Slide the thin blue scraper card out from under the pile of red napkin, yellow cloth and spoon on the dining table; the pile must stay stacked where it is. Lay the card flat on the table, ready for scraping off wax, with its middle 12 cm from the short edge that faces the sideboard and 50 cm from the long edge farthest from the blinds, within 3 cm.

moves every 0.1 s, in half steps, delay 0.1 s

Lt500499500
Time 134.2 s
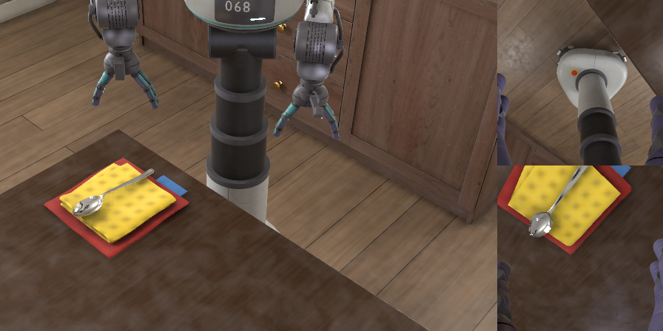C540 R455681497500600500600500504083t500450596i508549597m492549597e449605541 L532689491500600500400500496083t500549596i508451597m492451597e538613535

Lt500496500
Lt500489503
Lt500472505
Lt500469503
Lt500467498
Lt500467490
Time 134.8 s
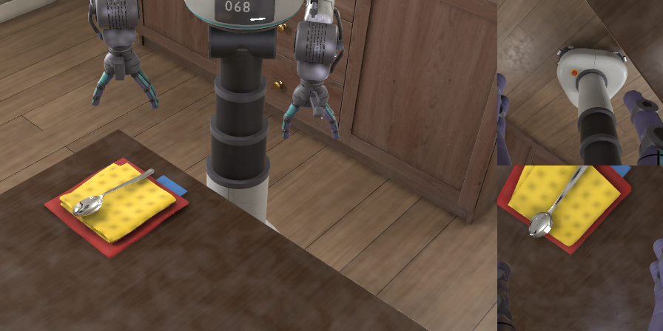C540 R455681497500600500600500504083t500450596i508549597m492549597e449605541 L532689491500600500400500496066t500528601i508451597m492451597e538613535

Lt500470486
Lt500475483
Lt500483483
Lt500490483
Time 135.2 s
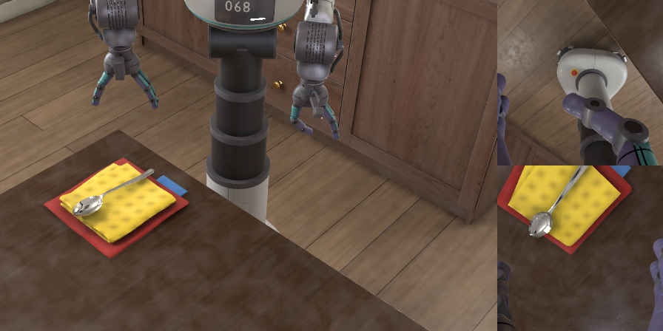C540 R455681497500600500600500504083t500450596i508549597m492549597e449605541 L532689491500600500400500496027t500489586i508451597m492451597e538613535

Lt500495486
hold
hold
L495502505498508500500
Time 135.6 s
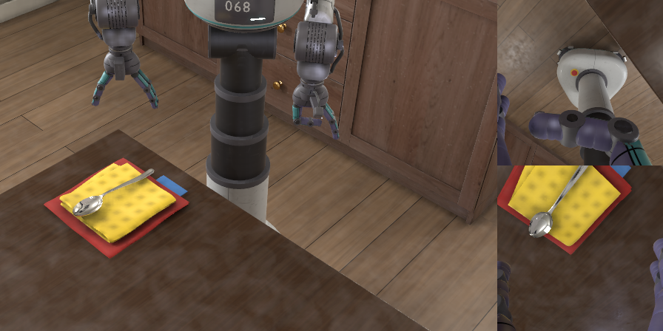C540 R455681497500600500600500504083t500450596i508549597m492549597e449605541 L532689491500600500400500496020t500482570i508451597m492451597e538613535

L485506510498520498500
L472514517496534497500
L461520527494548497500
L452524534494558497500
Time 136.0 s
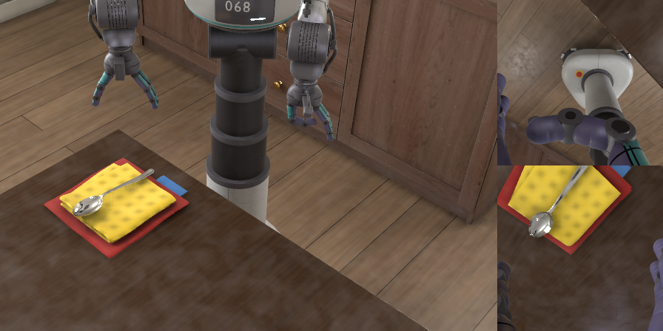C540 R455681497500600500600500504083t500450596i508549597m492549597e449605541 L527692493501600497401502514020t500482569i508451597m492451597e535612536

L444528537492564497500t500500499e485500506
L442532539492566497500t500500497e482504502
L442536539492566497500t500501496e478510501
L444540539492566497500e473516497
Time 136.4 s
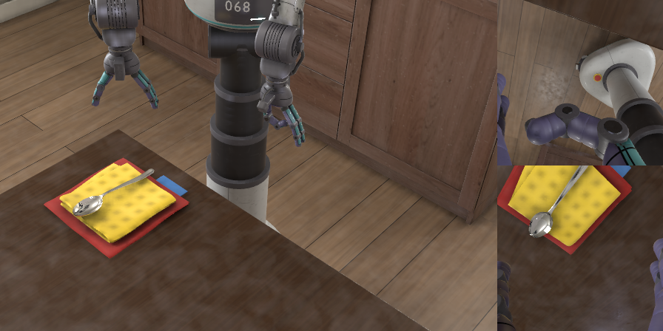C540 R455681497500600500600500504083t500450596i508549597m492549597e449605541 L516698501501600491419506558020t500482568i508451597m492451597e531613537

L446540537492568497500t500502497e471518495
L446542537491568495500e467522496
L446544537491566495500e471528491
L448544536492566497500t500501499e484534482
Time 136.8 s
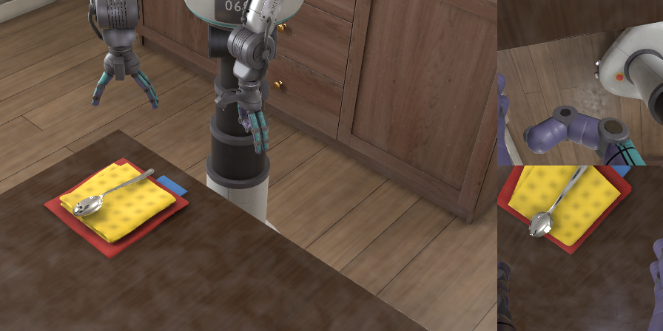C540 R455681497500600500600500504083t500450596i508549597m492549597e449605541 L505706508499599485451512587022t500484564i508451597m492451597e526616536

L450546536492568497500e494542470
L452548534492568497500e498550466
L451546532492568497500e498558464
L451548530490568497500e500568464
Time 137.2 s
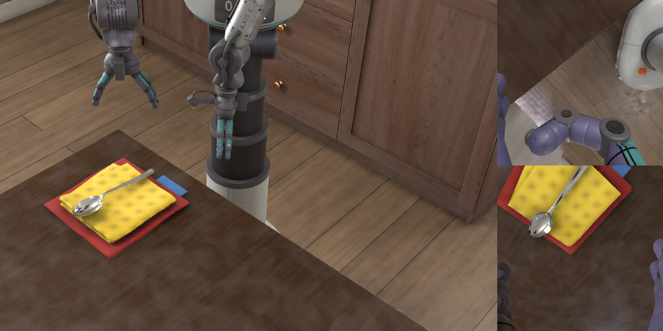C540 R455681497500600500600500504083t500450596i508549597m492549597e449605541 L494716516493598482499518598023t500485563i508451597m492451597e523625531

L453554528490566497500e498576468
L459554527492562497500e499580474
L467548524492554497500e504574479
L476538517494542497500e503560488
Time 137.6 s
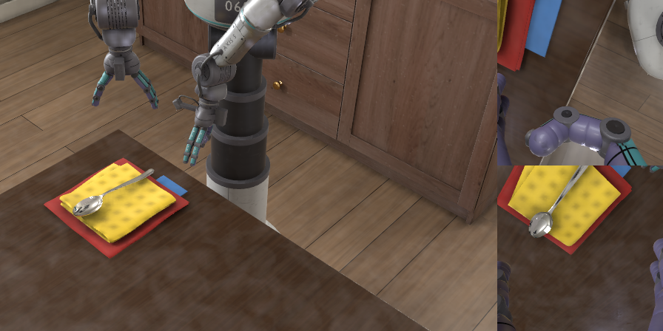C540 R455681497500600500600500504083t500450596i508549597m492549597e449605541 L484727522486597480545524586023t500485563i508451597m492451597e523641524

L485526510496530498500e501542494
L491514505498518500500e503526496
Le502512498
hold
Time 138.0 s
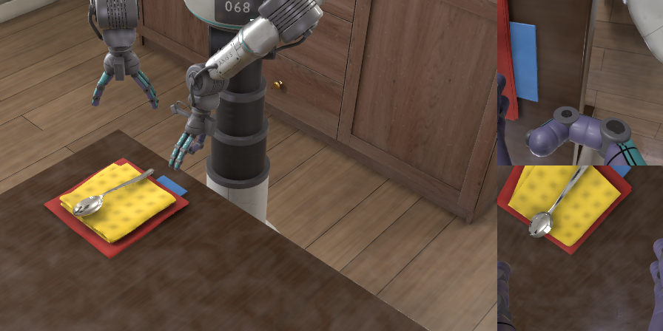C540 R455681497500600500600500504083t500450596i508549597m492549597e449605541 L480733524483597480564526572023t500485563i508451597m492451597e524651522

hold
L500502500
L500516498e505522495
L500530496e509544495
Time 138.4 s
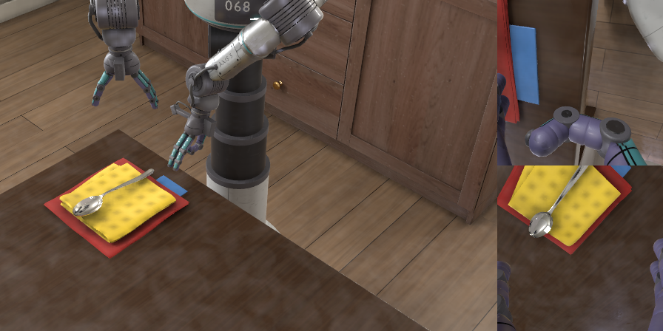C540 R455681497500600500600500504083t500450596i508549597m492549597e449605541 L480734524482597481564526572023t500485563i508451597m492451597e524651522

L499536494e510548497
L498536496e512550499
L498532498e510544501
L500526502e508532501
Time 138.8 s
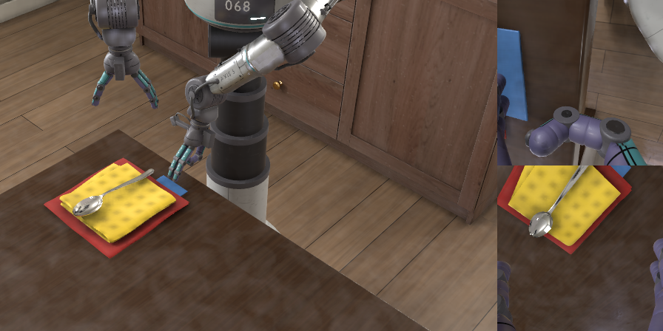C540 R455681497500600500600500504083t500450596i508549597m492549597e449604541 L480741524482597481564526572023t500485563i508451597m492451597e526661521

L503516506e506522501
L509512511i500502501m500502501e514518498
L516508516502500498500i500507503m500507503e518522498
L525506523i500511505m500511505e528520495
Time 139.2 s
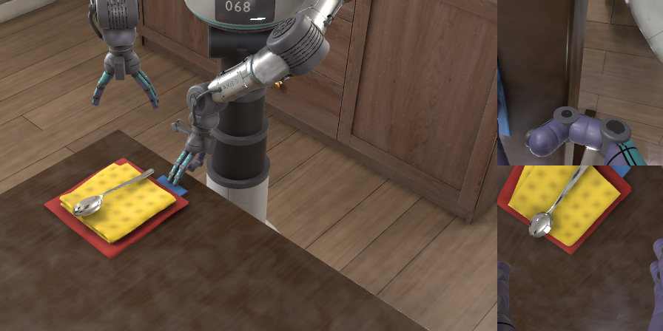C540 R455681497500600500600500504083t500450596i508549597m492549597e449605541 L481744525482596480564527572029t500485563i508444594m492444594e529667521

L533504522i500513506m500513506e529512492
L534502518
L523502509
L511504505
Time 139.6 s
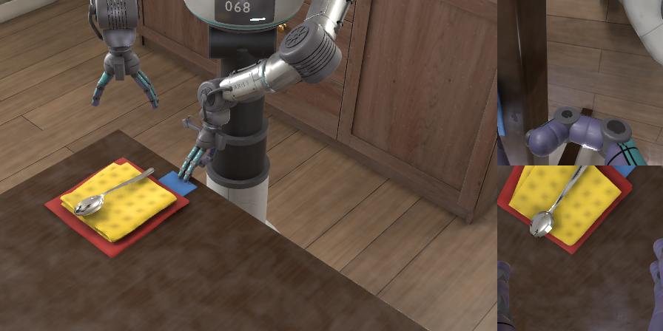C540 R455681497500600500600500504083t500450596i508549597m492549597e449605541 L487744529482596480564527572028t500485563i508445594m492445594e534668520

hold
hold
L513504492
L524504483
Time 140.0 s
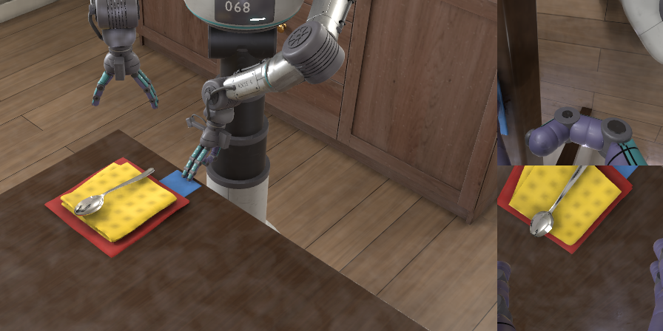C540 R455681497500600500600500504083t500450596i508549597m492549597e449605541 L487744529482596480564527572028t500485563i508445595m492445595e534668520

L533506474
L539508469
L546508462
L551508458504496498500
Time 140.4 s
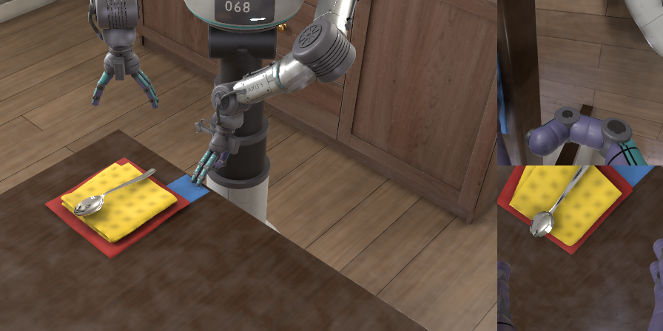C540 R455681497500600500600500504083t500450596i508549597m492549597e449605541 L494744523481596480565528571027t500485563i508446595m492446595e542665517

L557506451504490498500
L560504445503484496500
L559504439503482496500
L555506437504484498500
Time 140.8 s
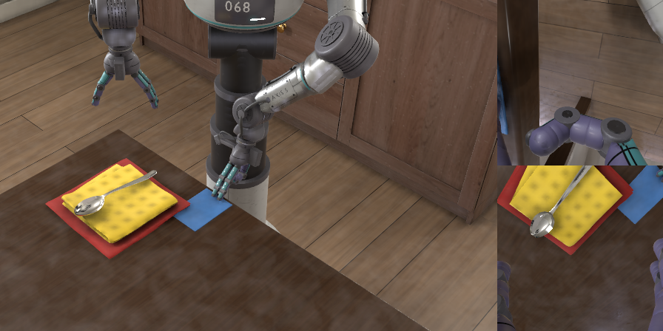C540 R455681497500600500600500504083t500450596i508549597m492549597e449605541 L505744512483596478559527576027t500485563i508446595m492446595e551662516

L550506434502484498500
L544506430502482498500
L538506429504482498500
L534506427504484498500
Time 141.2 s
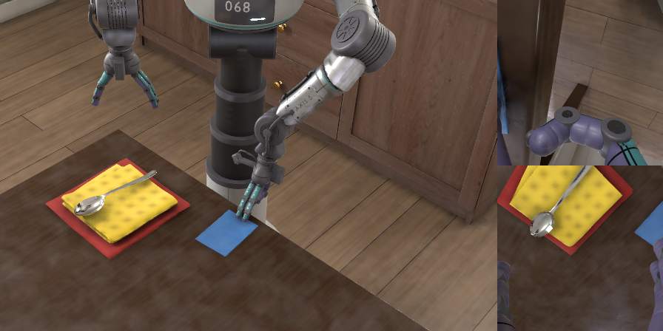C540 R455681497500600500600500504083t500450596i508549597m492549597e449605541 L515744498485596476550528582027t500485563i508447595m492447595e555660516

L527508424504484498500
L521508425504484498500
L516508434504484498500
L513508444504486498500
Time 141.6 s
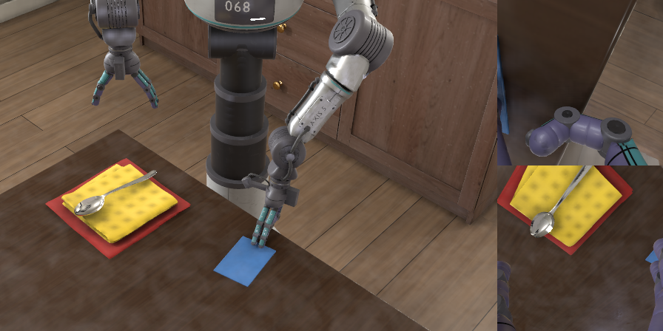C540 R455681497500600500600500504083t500450596i508549597m492549597e449605541 L520744482488596475541528587027t500485563i508447595m492447595e553662517

L509508459504490498500
L505506473
L503500488506496499500
L502490496
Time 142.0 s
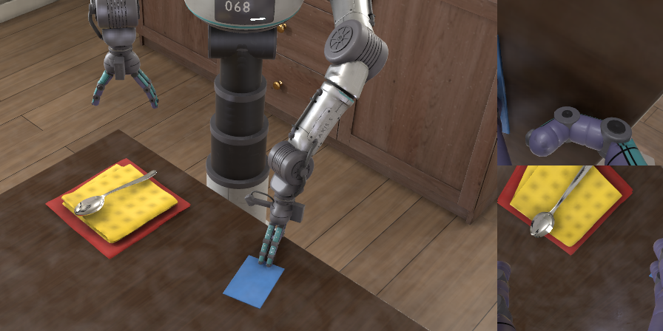C540 R455681497500600500600500504083t500450596i508549597m492549597e449605541 L521744475490596474537528589026t500485563i508447595m492447595e552666517

L502476500
L500462502e514474496
L501448506
L503446508
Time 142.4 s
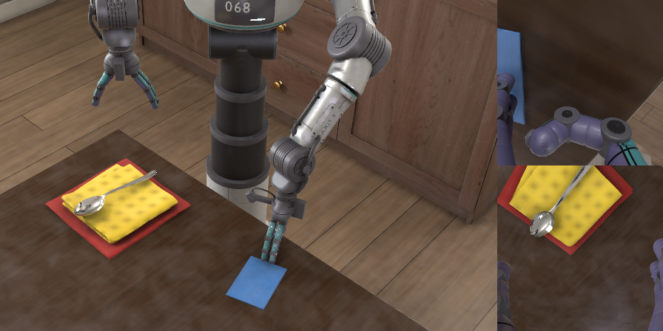C540 R455681497500600500600500504083t500450596i508549597m492549597e449605541 L522739474490597476536526590018t500485563i508456599m492456599e554662517

L503464506
hold
Lt500499501
hold
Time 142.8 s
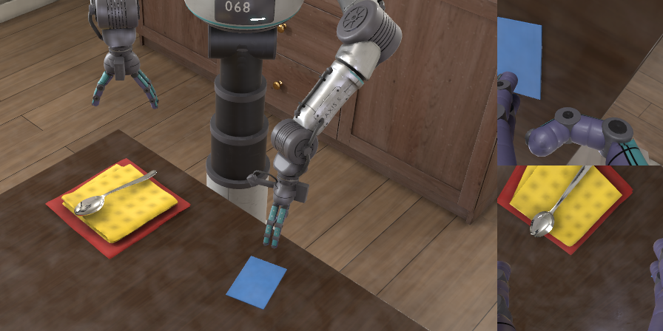C540 R455681497500600500600500504083t500450596i508549597m492549597e449605541 L522732475490597476536526590017t500484564i508457599m492457599e557656516

L500496502t500505513i500509500m500509500
L501482510t500529529i500513497m500513497
L504464520t500547530i500508497m500508497
L510448537t500548521i500498497m500498497
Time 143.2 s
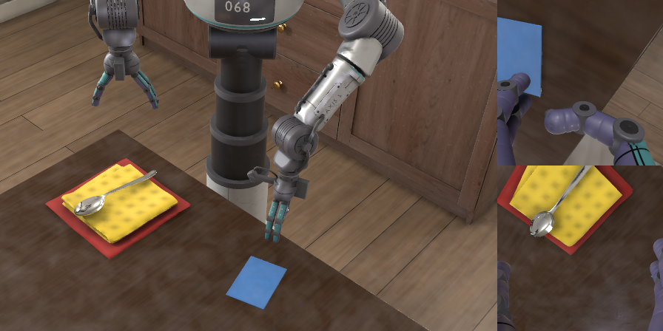C540 R455681497500600500600500504083t500450596i508549597m492549597e449605541 L522728477490597476536526590024t500503589i508468598m492468598e558652517

L516438552t500537507i500491499m500491499e536428516
L518444562t500525501i500489500m500489500e537434520
L518456562t500518499i500488500m500488500e531446521
L514470553t500512499i500490500m500490500e520460518
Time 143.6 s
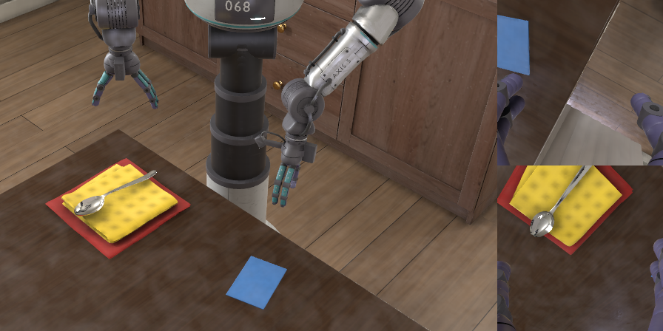C540 R455681497500600500600500504083t500450596i508549597m492549597e449605541 L526718488490597476536526590071t500541597i508459597m492459597e564640519

L511482539e516474514
L505490522
L501496506
hold
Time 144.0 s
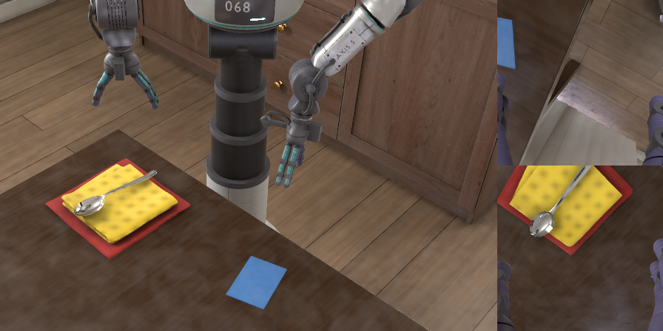C540 R455681497500600500600500504083t500450596i508549597m492549597e449605541 L527714494490597476536526590083t500550596i508450597m492450597e567634522

hold
hold
hold
hold
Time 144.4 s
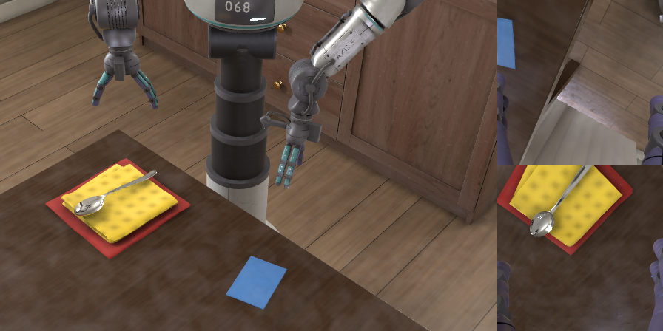C540 R455681497500600500600500504083t500450596i508549597m492549597e449605541 L527714494490597476536526590083t500550596i508450597m492450597e567634522

hold
hold
hold
hold
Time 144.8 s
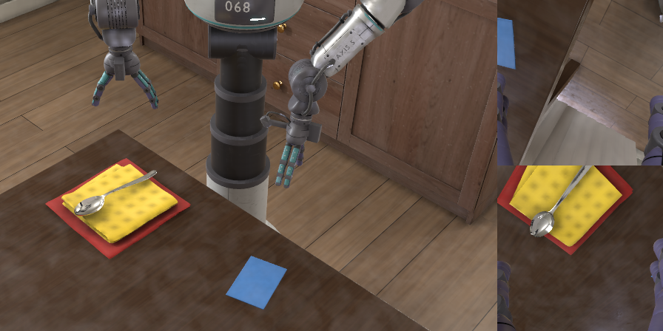C540 R455681497500600500600500504083t500450596i508549597m492549597e449605541 L527714494490597476536526590083t500550596i508450597m492450597e567634522

done
